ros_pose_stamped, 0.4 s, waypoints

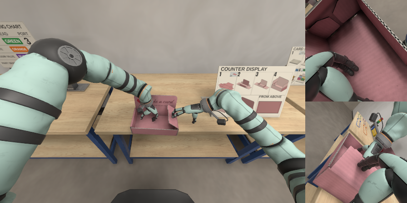R 447 -156 952, 5 19 -98, 21 96 20, 81, tips 13 -13 102, 18 93 102, 3 95 103. L 495 29 889, -7 41 -91, -16 89 42, 60, tips 12 -3 104, 18 -75 105, 3 -76 105. Base. Head 0 37. Camera 141 -2 1375, 72 0 -70, 0 -100 0
right_pose: {position: {x: 0.4472, y: -0.1563, z: 0.9522}, orientation: {x: 0.106, y: 0.989, z: 0.099, w: 0.013}}
right_gripper: {position: 0.0806}
right_thumb: {thumb_x: 0.0126, thumb_y: -0.0131, thumb_z: 0.1018}
right_index: {index_x: 0.0176, index_y: 0.0932, index_z: 0.1023}
right_middle: {middle_x: 0.0030, middle_y: 0.0948, middle_z: 0.1032}
left_pose: {position: {x: 0.4953, y: 0.0288, z: 0.8893}, orientation: {x: 0.086, y: -0.973, z: -0.214, w: 0.017}}
left_gripper: {position: 0.0598}
left_thumb: {thumb_x: 0.0125, thumb_y: -0.0034, thumb_z: 0.1043}
left_index: {index_x: 0.0179, index_y: -0.0755, index_z: 0.1050}
left_middle: {middle_x: 0.0034, middle_y: -0.0760, middle_z: 0.1053}
base: {forward: 0.0000, left: 0.0000, turn_left: 0.000}
head: {pan: 0.002, tilt: 0.649}

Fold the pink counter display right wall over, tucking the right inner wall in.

right_pose: {position: {x: 0.4533, y: -0.1419, z: 0.9476}, orientation: {x: 0.083, y: 0.994, z: 0.064, w: 0.004}}
right_gripper: {position: 0.0677}
right_thumb: {thumb_x: 0.0127, thumb_y: -0.0016, thumb_z: 0.1042}
right_index: {index_x: 0.0176, index_y: 0.0791, index_z: 0.1051}
right_middle: {middle_x: 0.0032, middle_y: 0.0785, middle_z: 0.1046}
left_pose: {position: {x: 0.4948, y: 0.0309, z: 0.8812}, orientation: {x: 0.086, y: -0.970, z: -0.225, w: 0.020}}
left_gripper: {position: 0.0685}
left_thumb: {thumb_x: 0.0124, thumb_y: -0.0036, thumb_z: 0.1045}
left_index: {index_x: 0.0187, index_y: -0.0915, index_z: 0.1015}
left_middle: {middle_x: 0.0033, middle_y: -0.0770, middle_z: 0.1063}
base: {forward: -0.0001, left: -0.0001, turn_left: 0.000}
